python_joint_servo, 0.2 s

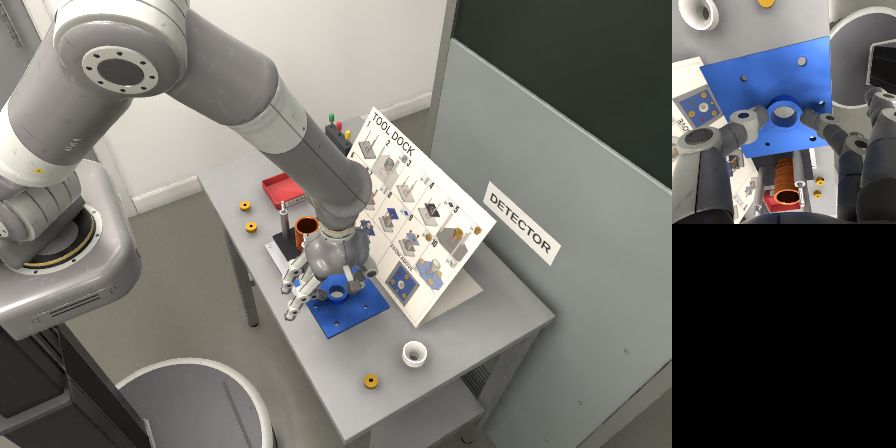R joints 50 39 32 122 -51 35 -162, 469 -167 977, -1 0 -100, -97 24 1, 35, tips 0 -30 175, 30 98 175, 0 28 177, -30 94 176. Torso joints 915. Base. Camera 211 -651 1792, 31 58 -75, 88 -48 -1
arm.servo_j([0.880, 0.685, 0.562, 2.132, -0.883, 0.615, -2.826])
arm.gripper.move(0.035)
arm.move_thumb(0.000, -0.030, 0.175)
arm.move_index(0.030, 0.098, 0.175)
arm.move_middle(0.000, 0.028, 0.177)
arm.move_ring(-0.030, 0.094, 0.176)
torso.move(0.915)
base.move(0.000, 0.000, 0.000)

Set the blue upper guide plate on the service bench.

arm.servo_j([0.839, 0.761, 0.482, 2.110, -0.939, 0.535, -2.761])
arm.gripper.move(0.020)
arm.move_thumb(0.000, 0.005, 0.160)
arm.move_middle(0.000, -0.023, 0.149)
